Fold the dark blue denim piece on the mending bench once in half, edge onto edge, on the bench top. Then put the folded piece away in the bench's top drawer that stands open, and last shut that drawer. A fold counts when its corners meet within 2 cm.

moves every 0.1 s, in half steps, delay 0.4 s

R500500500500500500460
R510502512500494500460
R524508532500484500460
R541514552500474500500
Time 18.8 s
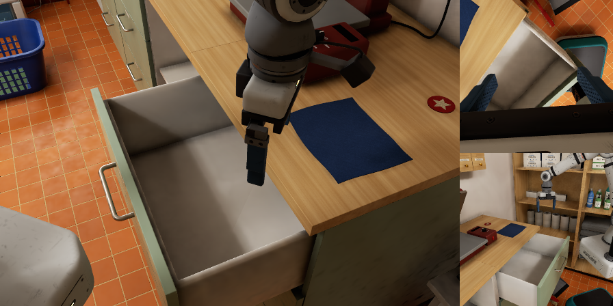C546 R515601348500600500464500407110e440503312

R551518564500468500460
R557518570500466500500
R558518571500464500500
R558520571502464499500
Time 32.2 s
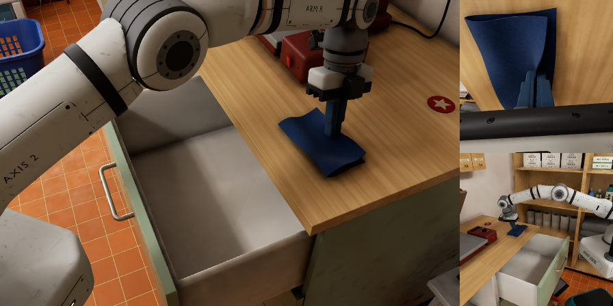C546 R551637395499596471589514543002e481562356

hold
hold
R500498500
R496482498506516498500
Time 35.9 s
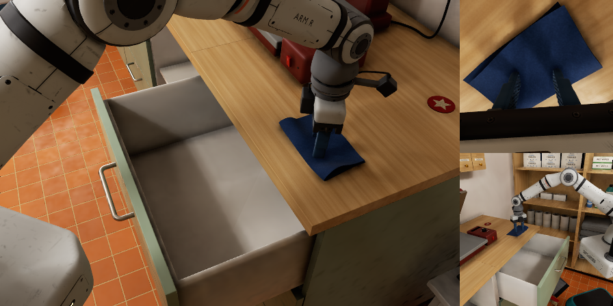C546 R544640390500600500488500401044e476540344

R497508500500404500500
R497508500498402501500
R500506500498402501500
R500506500498402501500
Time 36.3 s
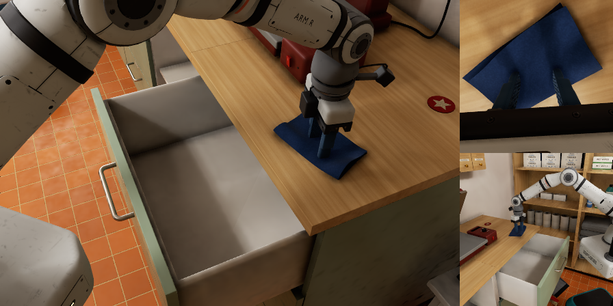C546 R544640390500600500526500403044e476540343

R499506498500402500500
R497508500500402500500
R499508498500402500500
R499506498500402500500
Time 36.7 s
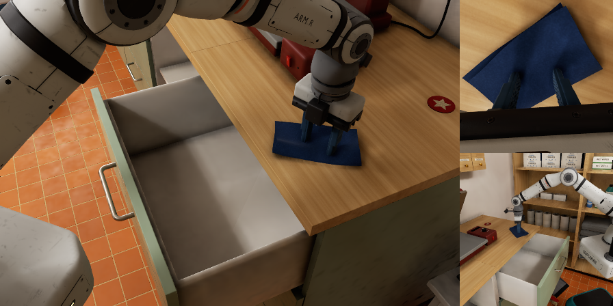C546 R544640390500600500581500442044e476540344

R499508498500408500500
R499508498499416498500
R495508497499434498500
R486508493499456498500
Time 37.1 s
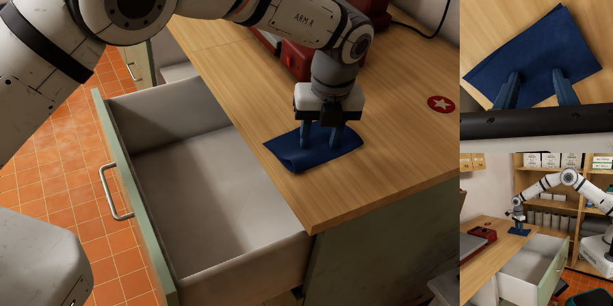C546 R544640390500600501600500508044e476540343

R480508488500468500500
R473506486500468500500
R469506485498466501500
R469508485500464500500
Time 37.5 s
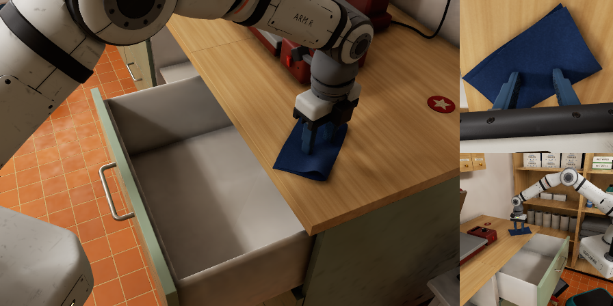C546 R544640390500600501579500561044e476540343

R469506485500464500500
R467506483500464500500
R467506486500464500500
R467506486500464500500
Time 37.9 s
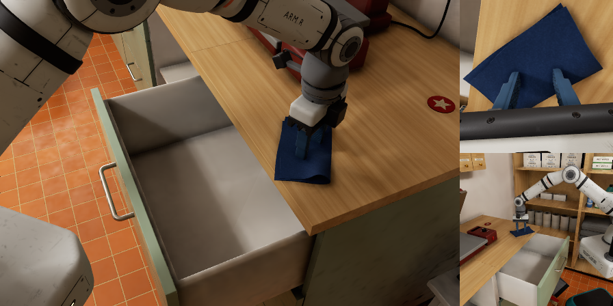C546 R539640388500600500563500578044e473536342

R469506485500464500500
R469506485500464500500
R471506485500468500500
R474506488500472500500
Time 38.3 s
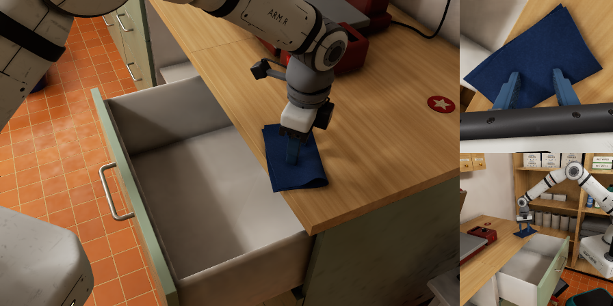C546 R533640385500600500541500591044e469531340

R481506490500480500500
hold
hold
R500496500499502498500
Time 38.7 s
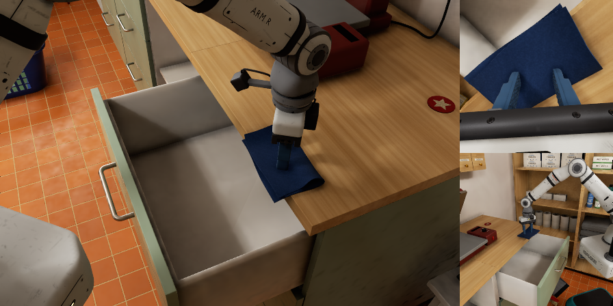C546 R527640382500600500517500598044e466527339

R496478498499518490500
R489458496502534480516
R479456491508544469500
R478468490515548461500
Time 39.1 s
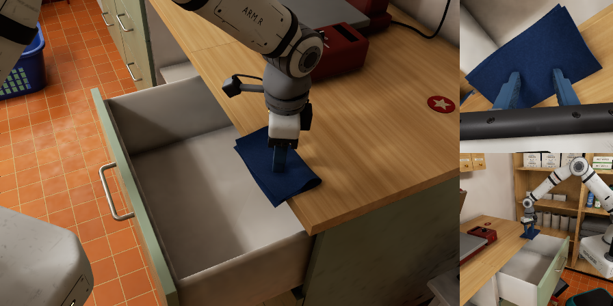C546 R524640381501600500509500600044e465525338

R478482490519544463500
R478492490518536466500
R479498491517530470500
R481498493516528473500
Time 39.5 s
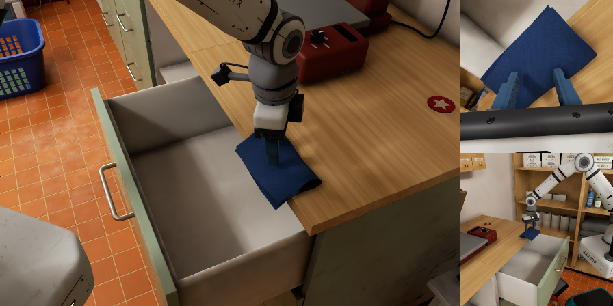C546 R522634380514599501529496596051e457518335

R484496493515526474500
R484498490513526476500
R485498492513526476500
R485498492516528473500
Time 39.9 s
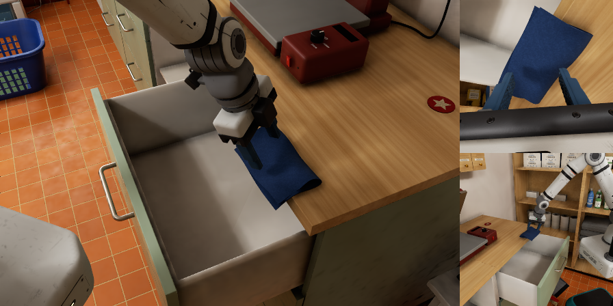C546 R518631378539592506549474583060e447511332

R484500490518528472500
R484504490523526468500
R484508490528524465500
R488512492537512466500
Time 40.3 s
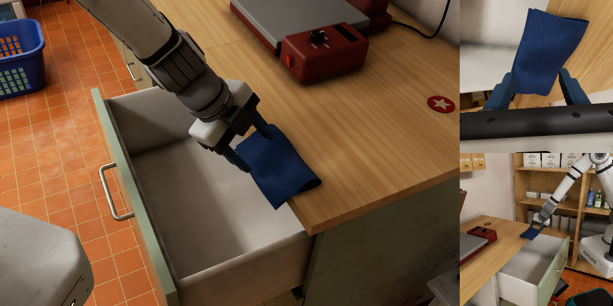C546 R514631376555583506557457570060e442509332

R490516495542496467500
R492524496548486467500
R493532501555482466500
R497530503549482471500
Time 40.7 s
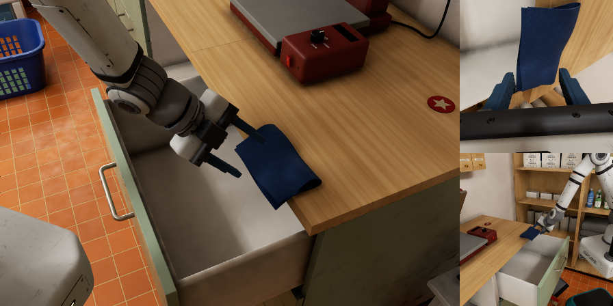C546 R510632374574568506556434550060e440511337

R505522503539486478500
R519510507522492486500
R533504514
R540498519
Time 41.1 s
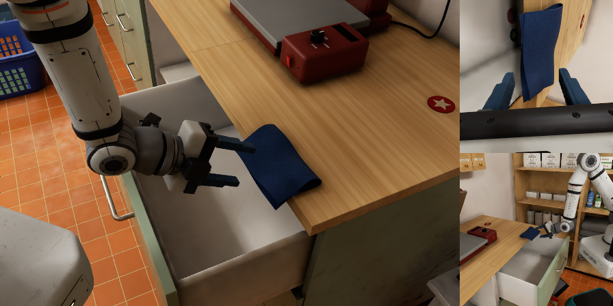C546 R509636373585546526538413531060e450520347

R538498517
R525498511500500500500
R511500504
hold
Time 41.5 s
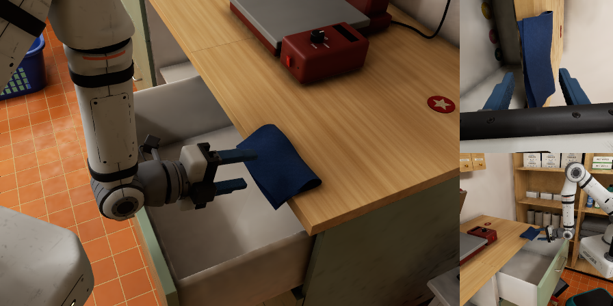C546 R512639375587526542524404511060e461532352

hold
R499500498500500500460
R499500498500500500460
R500500500500500500460
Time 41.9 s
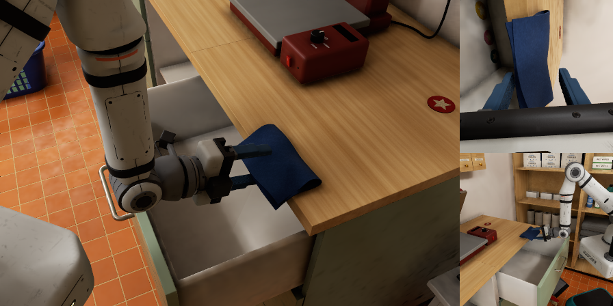C546 R517639378587526542524404511060e462532350

R500500500500500500460
R500500500500500500460
hold
hold
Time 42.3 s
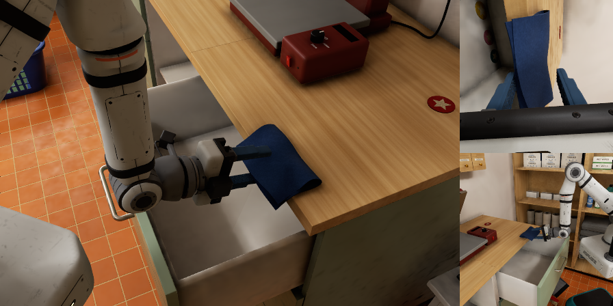C546 R517639378587526542524404511054e462532350

hold
hold
hold
R500498500
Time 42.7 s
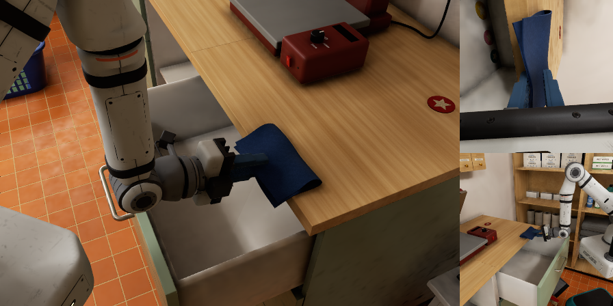C546 R517639378587526542524404511014e462532350

R500490500498506507500
R498478501493514516500
R491466502488522529500
R485458504487528537500
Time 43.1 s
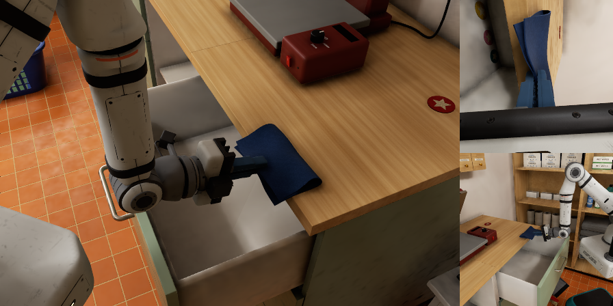C546 R517639378587526542524403511003e462532350

R480462504490532540500
R475472505495536538500
R472482508498536535500
R471484509499534533500
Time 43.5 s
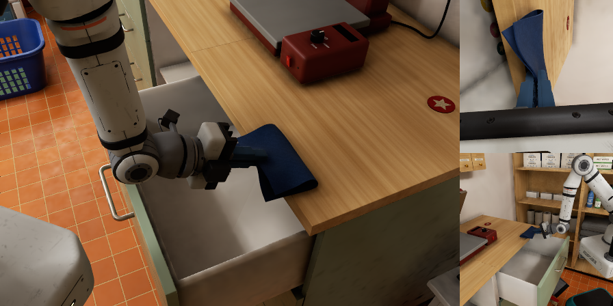C546 R517634378586541530538409513003e454523346

R470488507499534533500
R468492509499534533500
R465496517500534531500
R461500522503538531500
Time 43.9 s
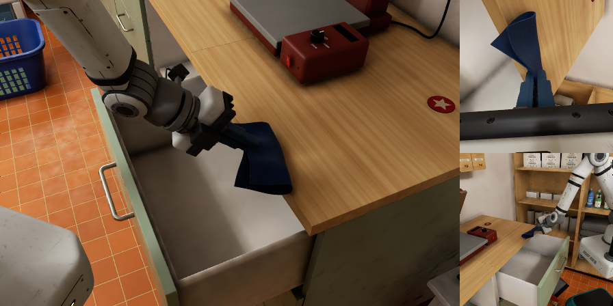C546 R511629379577563508563422503003e440512339

R453510537507542530500
R446520551510544528500
R442528562512544527500
R442532568515546527500
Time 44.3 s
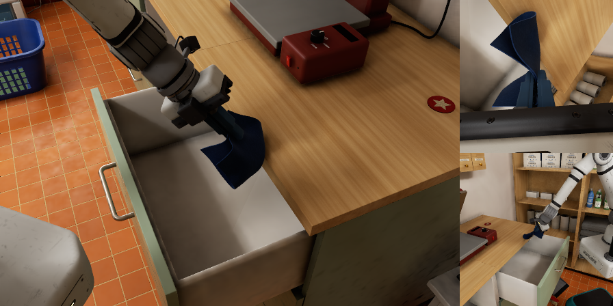C546 R505627382562578491577438486003e436510338

R442536568516546525500
R445540565516546525500
R451544563516546525500
R457552560515544524500
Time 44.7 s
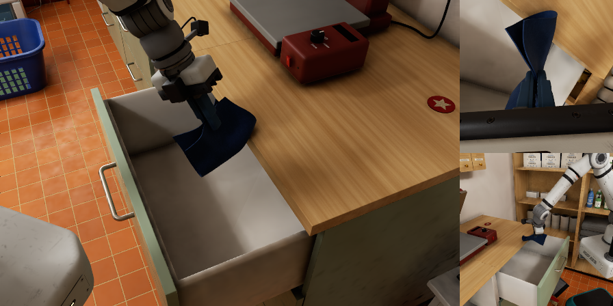C546 R494631394541589482578455457003e436514346

R461570559517538520500
R464586559520532514500
R473600555522528513500
R481606545520528512500
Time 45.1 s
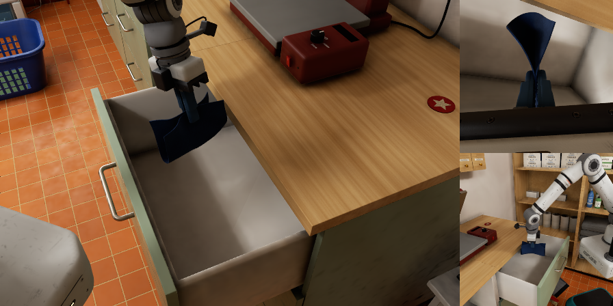C546 R484638406521596482568472432003e439521355

R492612531524522513500
R497612515529516515500
R506600492533510517500
R513580476531504515500
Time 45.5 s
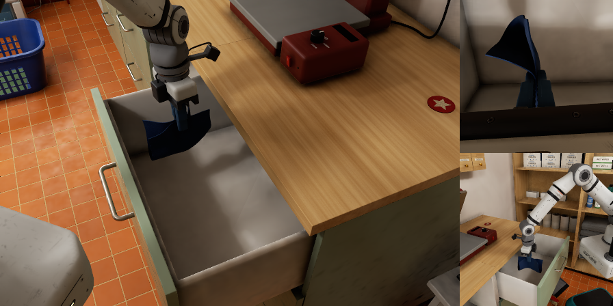C546 R476657420504600493550492414003e443532365

R518556466530500514500
R517538465527500511500
R517532465525502511500
R517530465526500512500
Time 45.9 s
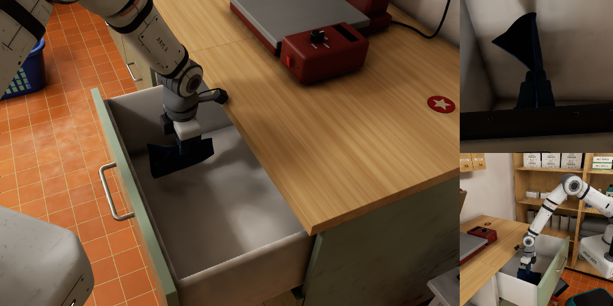C546 R476677423495599510541511409003e451544370

R522530461527500511500
R525528455527500511500
R528526450527500511500
R529526447529500512500
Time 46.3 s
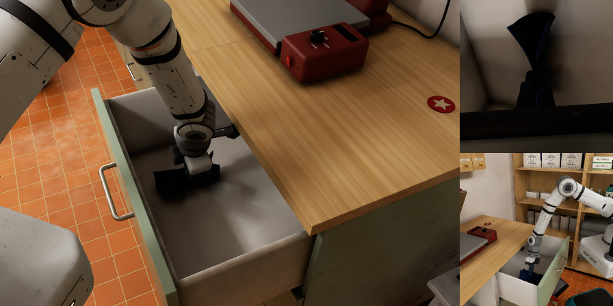C546 R479687415485594531538534414003e461549366

R525522450525500511500
R522518458521500509500
R512512474512500505500
hold
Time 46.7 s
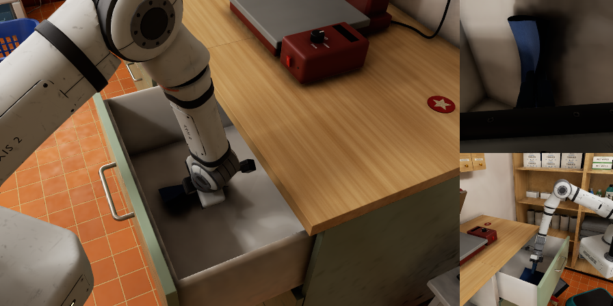C546 R485693405478585549535553423003e474555359

hold
hold
hold
hold
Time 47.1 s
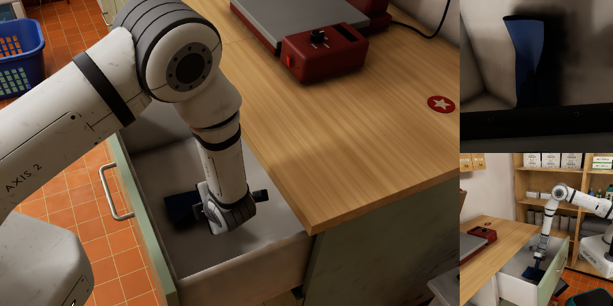C546 R488697398474577558531564430003e484562351

R500498500500500500531
hold
hold
R500500500
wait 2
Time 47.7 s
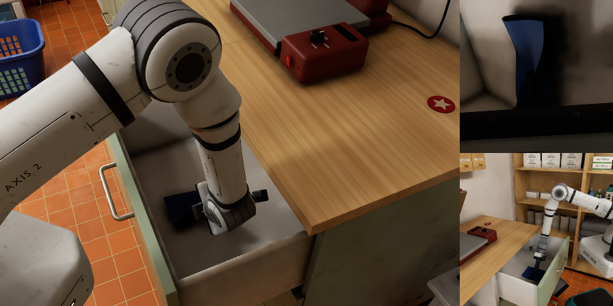C546 R488697398474577558531564430003e485562351

R502498499
R507482489495500497500
R513460476486500493466
R515434471478500490500
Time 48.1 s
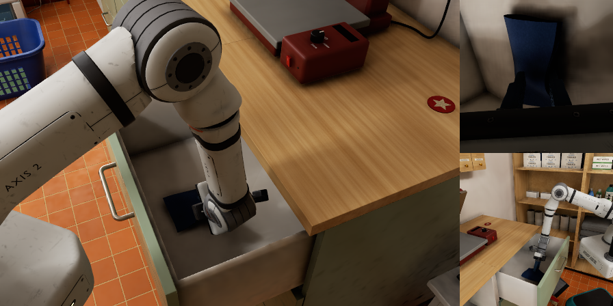C546 R488697398474577559531564430034e485562351

R512414474471500488500
R503402485468500487500
R496398495467500486500
R489404499467500486500
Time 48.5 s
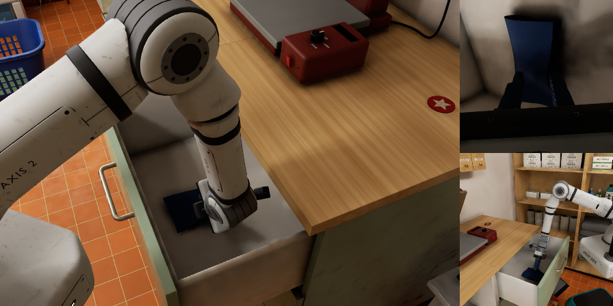C546 R489693395476580555533560427032e483557349

R480408498470500486500
R466412494471498488500
R454412489471498488500
R440416485471500488500
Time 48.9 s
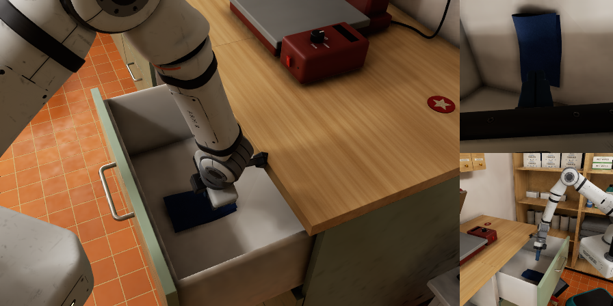C546 R490674392483591537537541416000e470536347

R432420484471500488500
R433430483473500489500
R443440485478500490500
R465464490488500495500
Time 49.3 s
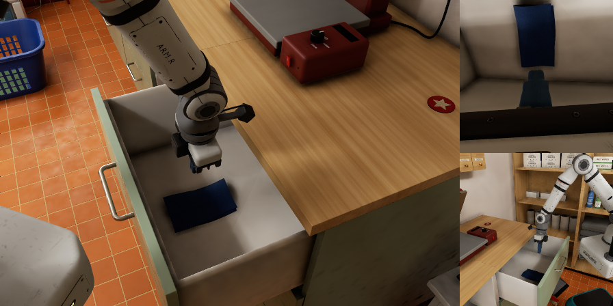C546 R486657391491598520540522411000e453521344

R486486496494500500500
hold
hold
R471498491496500498500
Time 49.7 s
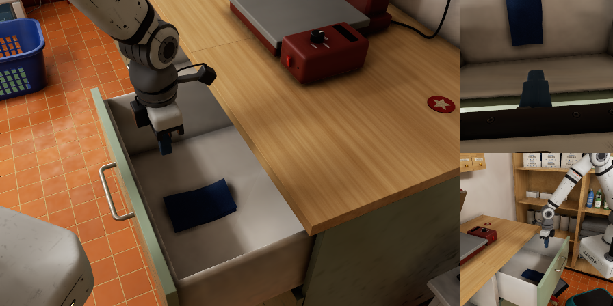C546 R471640387501600500541499409000e437511339

R442498481490500495500
R416498472487500490500
R403500466485500489500
R397504464484500490500
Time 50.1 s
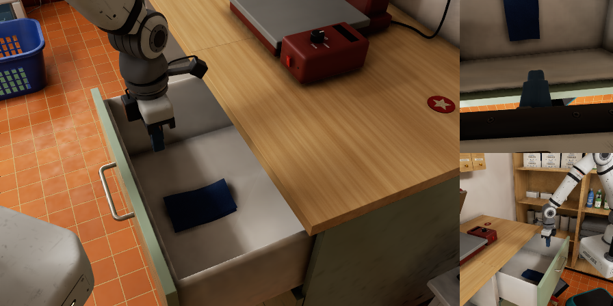C546 R469639387501600497541497409000e435510339

R401512466484500490500
R419544472488500492500
R443576480492500496500
R470596489
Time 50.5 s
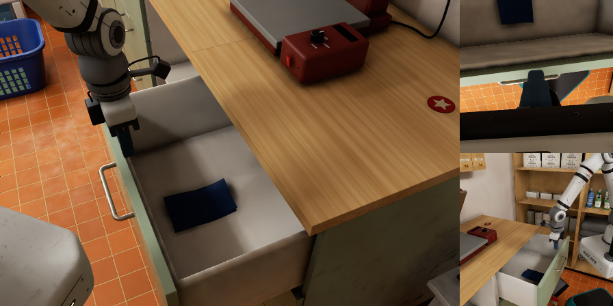C546 R454638382507599489540487409000e426507338

R488598495
R500582497500500500500
R508558504502498499500
R519532510503498497500
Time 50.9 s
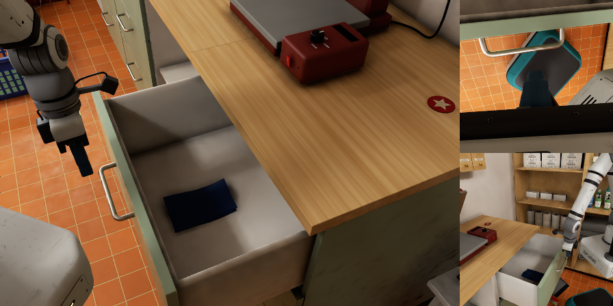C546 R437647376513597480539476411000e419509345

R531514515503498495500
R545504519504498492500
R555500524505498490500
R574500534507496486500
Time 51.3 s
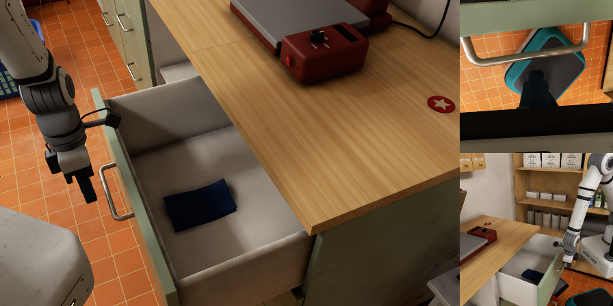C546 R436664376513597479540476412000e421520359

R587500541507496486500
R594500543508496485500
R594500543507496484500
R592498543507496484500
